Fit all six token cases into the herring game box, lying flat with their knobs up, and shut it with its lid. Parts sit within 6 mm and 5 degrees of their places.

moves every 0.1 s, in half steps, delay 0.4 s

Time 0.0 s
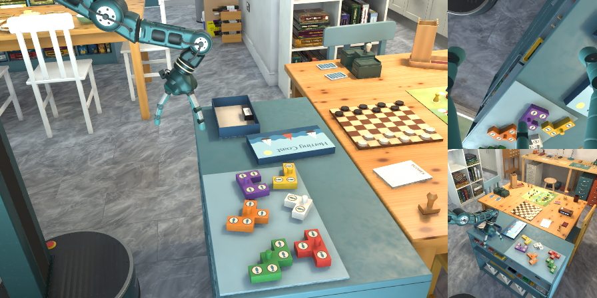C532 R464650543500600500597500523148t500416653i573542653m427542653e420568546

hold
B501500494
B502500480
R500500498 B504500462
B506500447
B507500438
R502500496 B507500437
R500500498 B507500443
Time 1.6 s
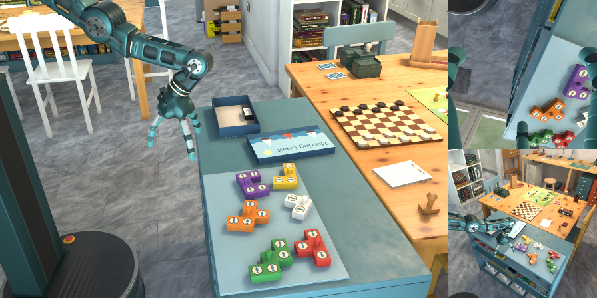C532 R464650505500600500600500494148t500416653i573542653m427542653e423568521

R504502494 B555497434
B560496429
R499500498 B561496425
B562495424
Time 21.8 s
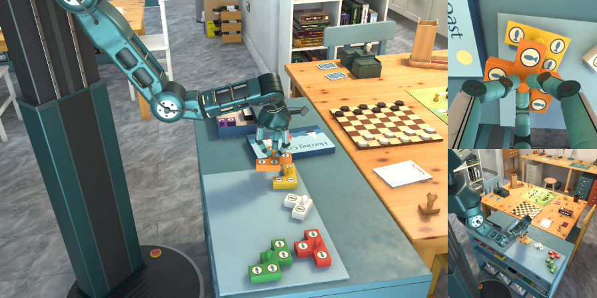C532 R532668521500600499470499405009t500488652i512507652m489506651e461617502

R479500623500492500500
R472500628501494499500
R466498625501494499500
R459496621503494500500
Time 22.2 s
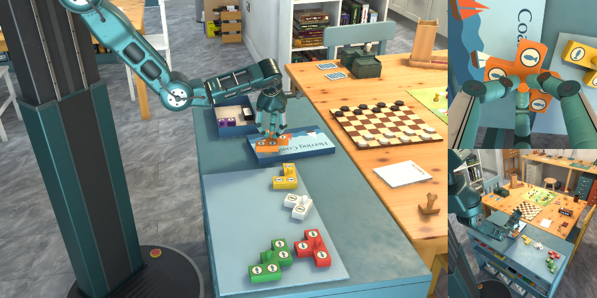C532 R532668548500600499474499403009t500488652i512507652m489506651e464615513

R455496615503494500500
R446496612501494499500
R443496607500494500500
R445498593500494500500
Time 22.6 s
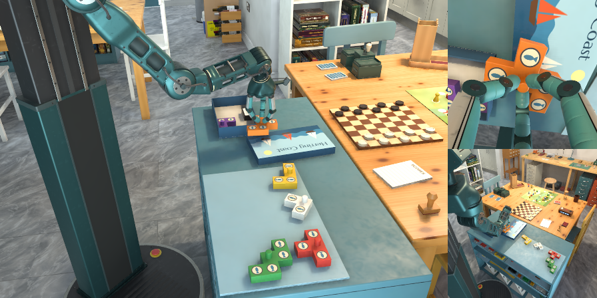C532 R526668575500600499479499402009t500488652i512507652m489506651e464612526

R453500571
R467508543503498500500
R483512522503498500500
R493510507
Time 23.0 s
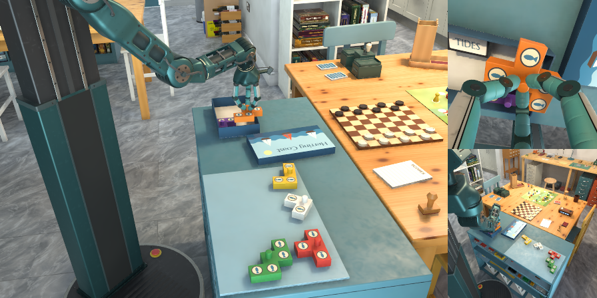C532 R514667599500600499484499401009t500488652i512507652m489506651e461608538

hold
Rt501524485i469481474m529485477
hold
R501502499i469481474m529485477
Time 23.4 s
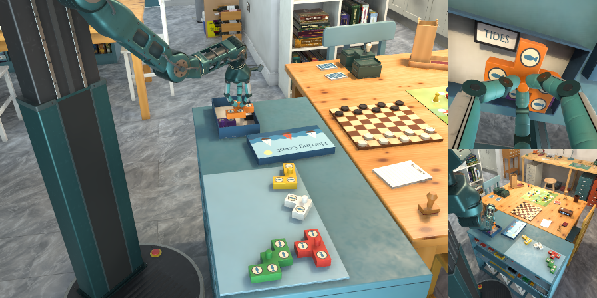C532 R508669607500600500485500401009t500488652i512507652m489506651e459607543

R501510499499500499500i469481474m529485477
R503520500498500496500i469481474m529485477
R504526501i469481474m529485477
R506528500t501523485i469481474m529485477
R506522500t501523485i469481474m529485477
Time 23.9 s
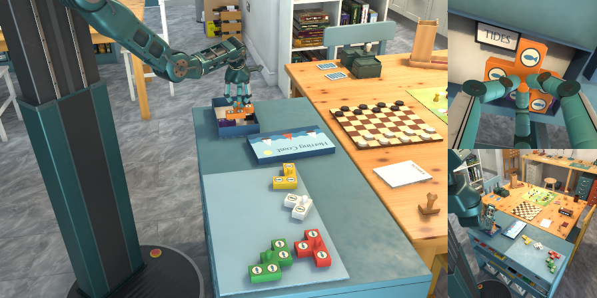C532 R508670607500600500485500401009t500488652i512507652m489506651e459607543

R501518501t501523485i469481474m529485477
R500510500t501523486i469481474m529485477
Rt501523486i469481474m529485477
Rt501523486i469481474m529485477
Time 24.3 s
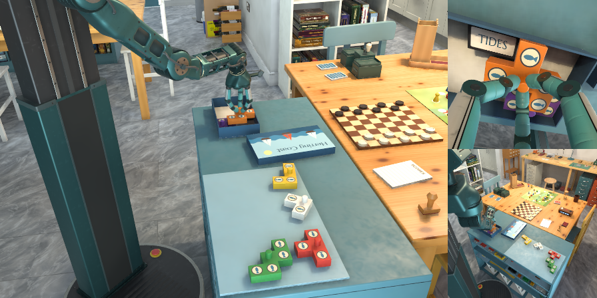C532 R509676607502600499486500401009t500488652i512507652m489506651e459606544

Rt501523486i469481474m529485477
R500502500t501523486i469481474m529485477
R500512500t501523486i469481474m529485477
R501522499t501523486i469481474m529485477
R501522499t501523486i469481474m529485477
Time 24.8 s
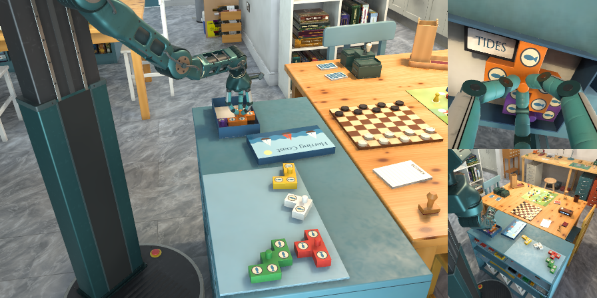C532 R509678607502600500486500401009t500488651i512507652m489506651e460605545

R501514499t501523486i469481474m529485477
Rt501523486i469481474m529485477
R501500499t501523486i469481474m529485477
Rt501523486i469481474m529485477
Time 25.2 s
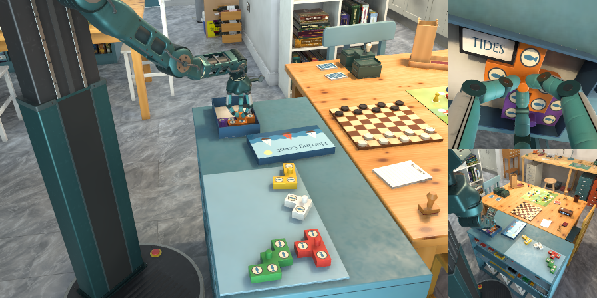C532 R509681607502600499486500401009t500488651i512507652m489506651e461604545

Rt501523486i469481474m529485477
Rt501518490i476485482m523489484
Rt500506497i491494495m509496496
Rt500499500i501500500m499500500
Rt500499500
Rt500499500i501501500m499501500
Rt500498499i501501499m499501499
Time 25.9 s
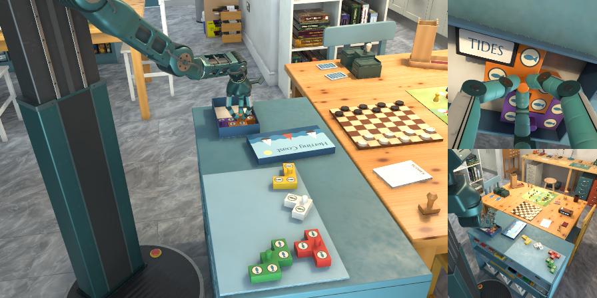C532 R510682607502600500486500401009t500488652i512507652m489506651e461603546

Rt500494500i505503500m495503500
Rt500490500i507504500m491505500
Rt500492501
Rt500496500m496503500
R500498500
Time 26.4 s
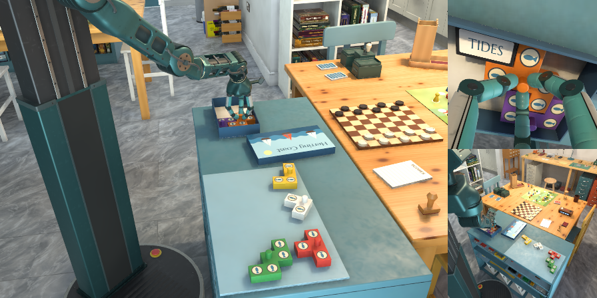C532 R510682607502600500486500401015t500484652i514508652m487508652e461603546

R500488500
R500474497
R512460484499506501500
R530456463499512501500
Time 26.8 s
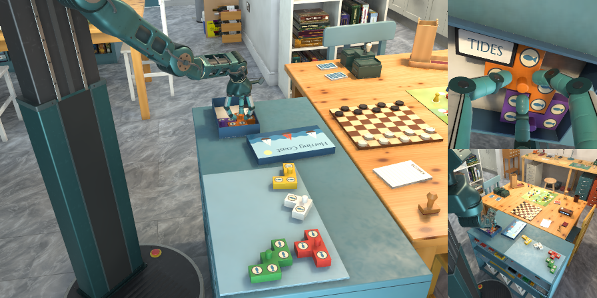C532 R510682607502600500485500401032t500476652i521512652m479512652e461603546

R554472436500520500500
R575490412500526500500
R580498397500530500500
R576498393500530500500
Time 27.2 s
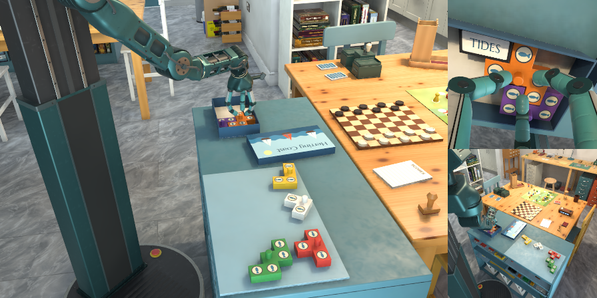C532 R512676605502600499483500402032t500476652i521512652m479512652e460605544

R566502393500530500500
R560504390500530500500
R552504383499532501500
R548500380499532501500
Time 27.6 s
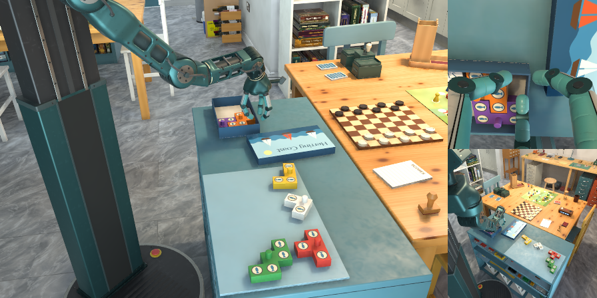C532 R527673586502600499464500407032t500476652i521512652m479512652e464608535

R542498377499530499500
R535498379499530499500
R531498378500532500500
R527496377500532500500
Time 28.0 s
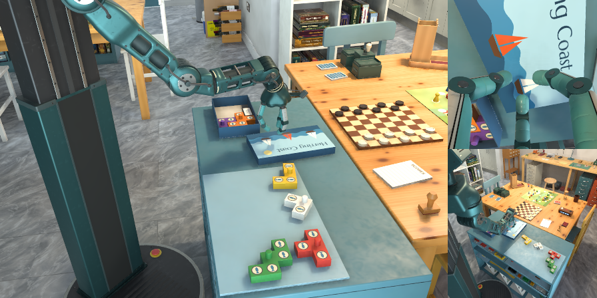C532 R539674561500600499443500418032t500476652i521512652m479512652e468609524

R519498376500530500500
R512500375497530500500
R504502372497532500500
R496502371500532500500
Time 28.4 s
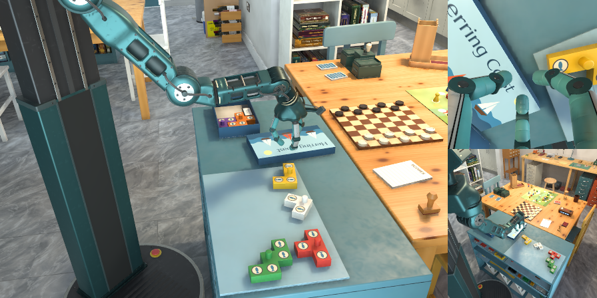C532 R547673535501600500426500433032t500476652i521512652m479512652e469611513

R490500373500532500500
R485498375500532500500
R477498375500532500500
R470496374499532501500
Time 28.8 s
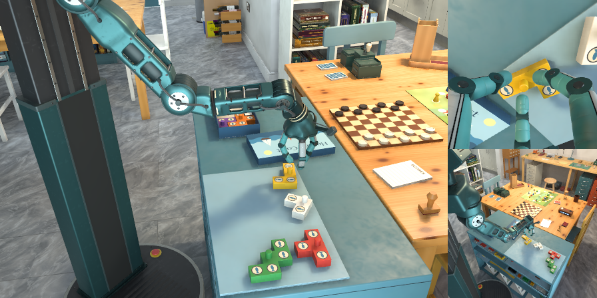C532 R549674508500600499412500452032t500476652i521512652m479512652e468612503

R463498376499532501500
R459498378499532499500
R450500378499532499500
R445500384499532501500
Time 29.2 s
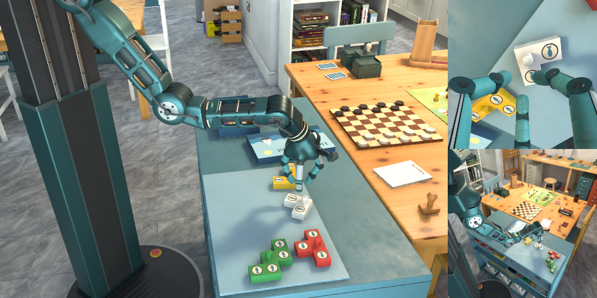C532 R545673480500600500403500474032t500476652i521512652m479512652e465614493

R438502389499532501500
R438502395500532500500
R442500411500528500500
R449500431499522501500
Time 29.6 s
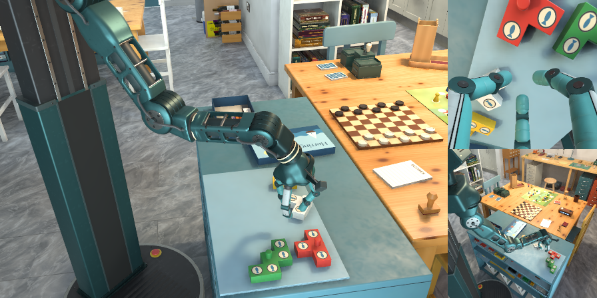C532 R536673454500600500400500498032t500476652i521512652m479512652e459615484

R465508455499514501500
R482512476499508501500
R492510491
hold
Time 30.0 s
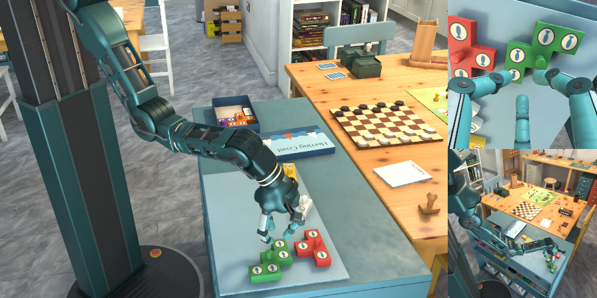C532 R523673433500600501402500520032t500476652i521512652m479512652e454616477

hold
hold
R501512499
R503526497t500502500i498499500m501499500
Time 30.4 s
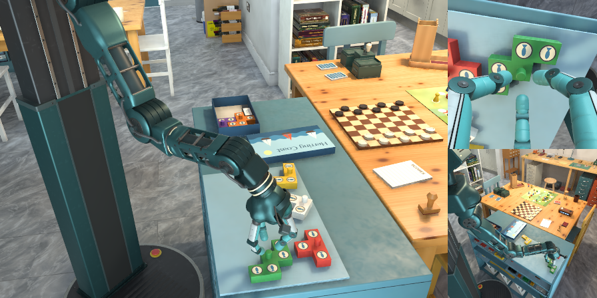C532 R519675428500600500403500525032t500476652i521512652m479512652e452616475

R501532499i496498498m503498499
R500528500t500510496i486492493m513492494
R500518500t500501501i499499501m502499501
Rt500506498i493496497m507496497
Rt500511495i487493493m513493493
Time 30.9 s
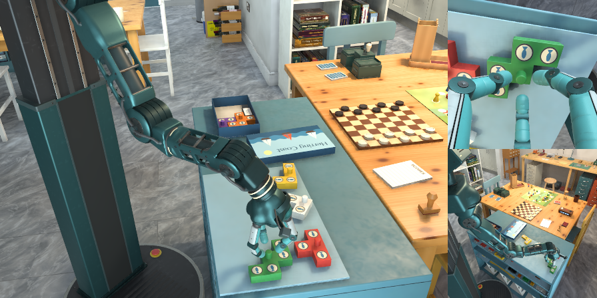C532 R519678428500600500403500525031t500476652i521512652m479512652e452616474

Rt500500501i501501502m499501502
Rt500499501i502501502m498501502
Rt500508496i490494494m510494494
Rt500521489i476486483m525486483
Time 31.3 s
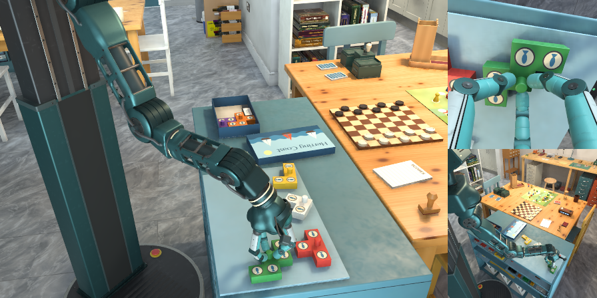C532 R520682428499600500403500525018t500481651i514508651m485509651e452616474

Rt500523487i473485480m527484480
Rt500521488m525486482
hold
Ri476486482
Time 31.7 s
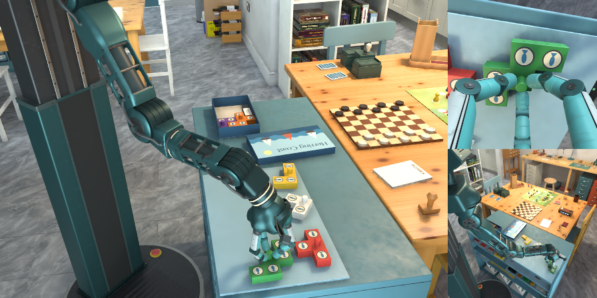C532 R520681428500600500403500525013t500484651i512507650m487507650e452616474

hold
R500496500
R500478500
R501456501500498500500
R506432511500492500500
R516420525500482500500
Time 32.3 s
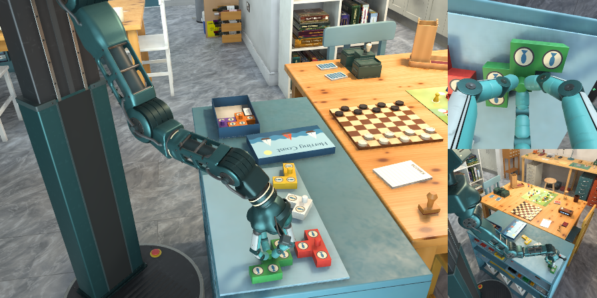C532 R520681428500600500403500525009t500485650i510506649m489506649e452616474

R538432560500458500500
R559454593500434500500
R563470612500420500500
R558478616501416501500
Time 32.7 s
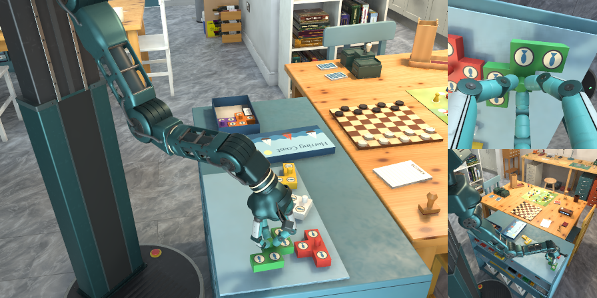C532 R521671429500600500402500521009t500485650i510506649m489506649e452616475

R547482622501412501500
R540482626503412500500
R532482630503410500500
R525480629501408499500
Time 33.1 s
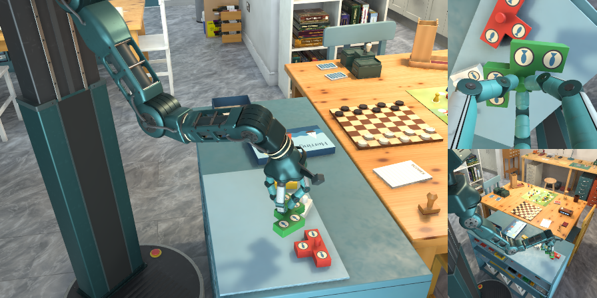C532 R532661449500600499404500473009t500485650i510506649m489506649e458614478

R516478627501408499500
R512480623500410497500
R522480611495412488500
R537482600491414476500
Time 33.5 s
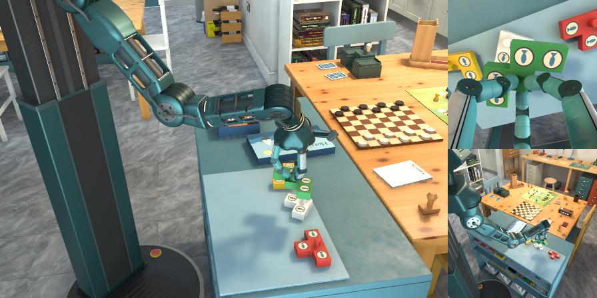C532 R540657476500600499441499419009t500485650i510506649m489506649e467611484

R551482590489416467500
R558480589486420461500
R554478590483420461500
R545478594481420461500
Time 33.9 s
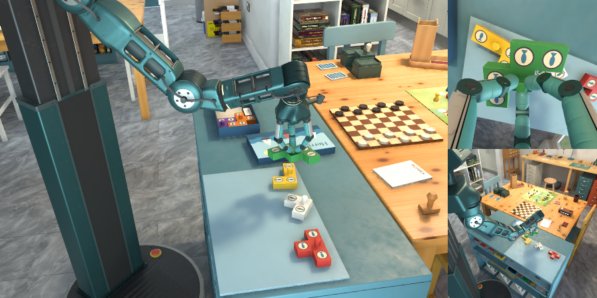C532 R544653501508600498504497400009t500485650i510506649m489506649e475606493

R537478597478420464500
R526478598475420467500
R512476598473420470500
R499474601471418472500t500522487i476485482
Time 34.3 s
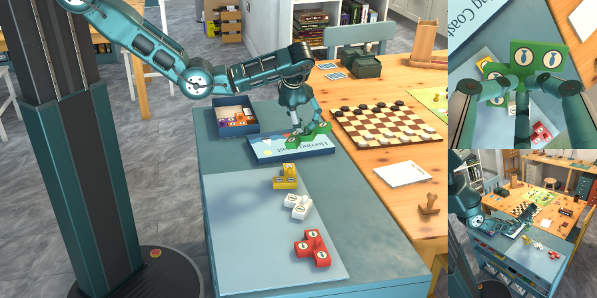C532 R556649521536593500557478421009t500485650i510506649m489506649e480602503

R491474604469418475500
R483478600466418478500
R475480601463418481500
R471480600463420481500
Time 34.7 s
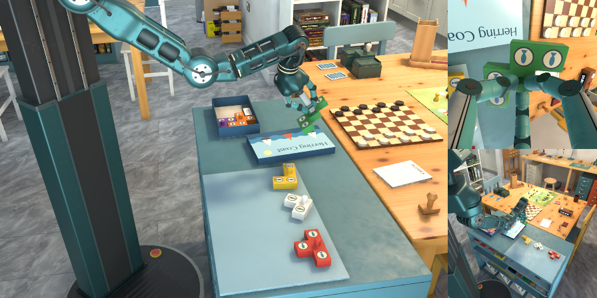C532 R561644542554583511582450472009t500485650i510506649m489506649e481599515

R468476600462420482500
R463474599462420485500
R456476598461420487500
R450478595460418491500
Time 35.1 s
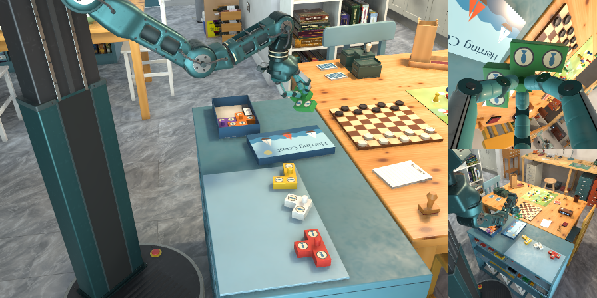C532 R557639564556579525571439535009t500486650i510506649m489506649e479598528

R440480589459420495500
R431480581459420498500
R422482573458420503500
R415482563457420510500
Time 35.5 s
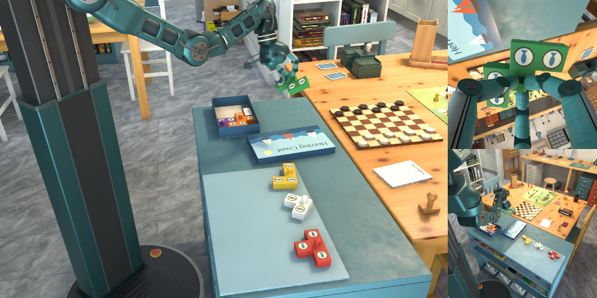C532 R548635586547582533527451582009t500486650i510506649m489506649e475594542

R407486548456424517500
R399488536453426520500
R401488543460422518500
R407484557467420516500i476485482m524485483
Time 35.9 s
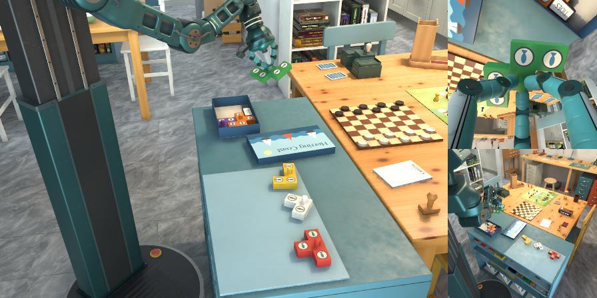C532 R533631603527592528473479594009t500486650i510506649m489506649e469589554

R425482564481430510500i476485482m524485483
R442484566492442503500i476485482m524485483
R461490551499458501500i476485482m524485482
R475494534500474500500i476485482m524485482
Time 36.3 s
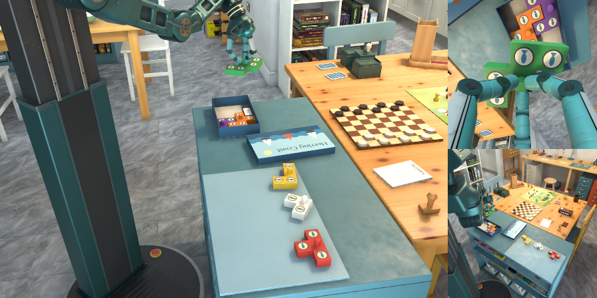C532 R511628612504600506426499567009t500486650i510506649m489506649e461584565

R488496516500488500500i476485482m524485482
R498498506501496501500i476485482m524485482
Ri476485482m524485482
Ri476485482m524485482
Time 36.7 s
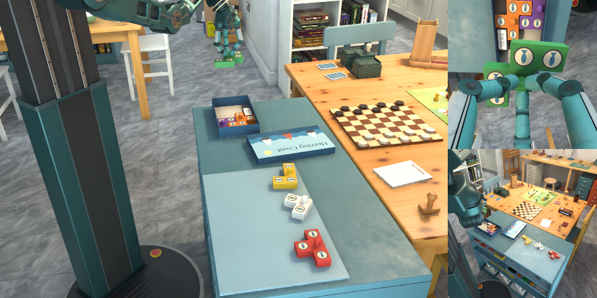C532 R500626624500600499406500534009t500486650i510506649m489506650e454580572

Ri476485482m524485482
R499504499i476485482m524485482e500508500
R499516499i476485482m524485482e500518500
R500528500i476485482m524485482e500530500
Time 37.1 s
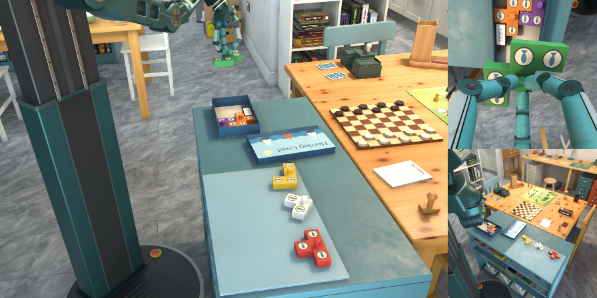C532 R499625625500600500405500531009t500486650i510506650m489506650e453579572

R500538500i476485482m524485482e500540500
R500548500i476485482m524485482e500546500
R500556500i476485482m524485482e499548499
R500554500i476485482m524485482e499546499
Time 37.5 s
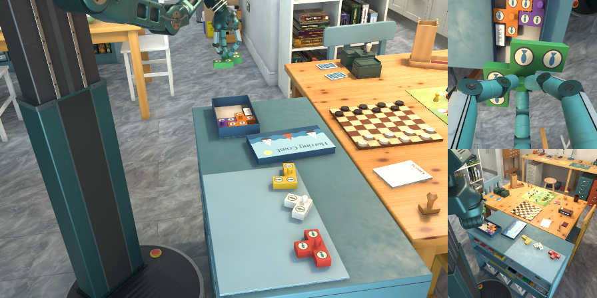C532 R499628625499600500405499531009t500486650i510506650m489506650e453581572

R500546500i476485482m524485482e500544500
R500540500i476485482m524485482e500544500
R501540499i476485482m524485482e500544500
R501542499i476485482m524485482e500544500
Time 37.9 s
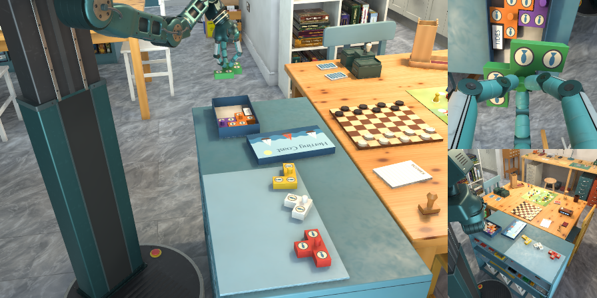C532 R499639625499600500405499531009t500486650i510506650m489506650e453590572

R500542500i476485482m524485482e500544500
R499544499i476485482m524485482e499544501
R499542499i476485482m524485482e497542500
R500536500i476485482m524485482e500538500
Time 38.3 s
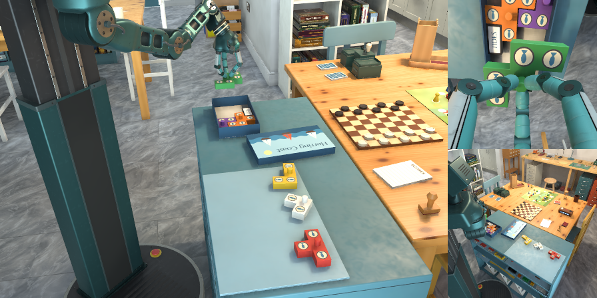C532 R499648625499600500405499531009t500486650i510506650m489506650e453600572

R500536500i476485482m524485482e499540501
R500540500i476485482m524485482e499542501
R500544500i476485482m524485482e500544500
R500540500i476485482m524485482e499542501
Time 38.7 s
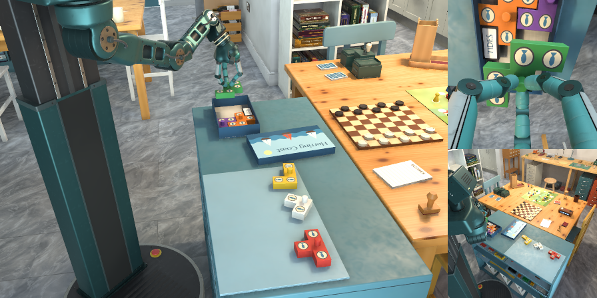C532 R499658625499600500405499531009t500486650i510506650m489506650e453609572

R500530500i476485482m524485482e499540501
R500518500i476485482m524485482e499528501
Ri476485482m524485482
Ri476485482m524485482
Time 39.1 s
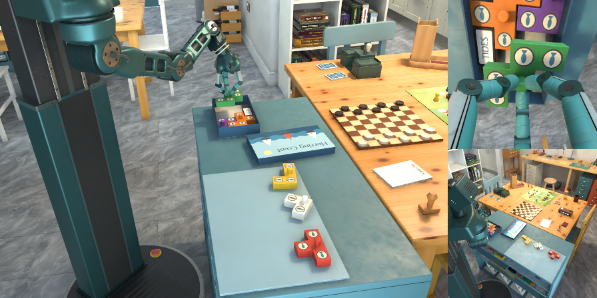C532 R499667625499600500405499531009t500486650i510506650m489506650e453618572

R499500499i476485482m524485482
Ri476485482m524485482
Ri476485482m524485482
R500500500499500499500i476485482m524485482
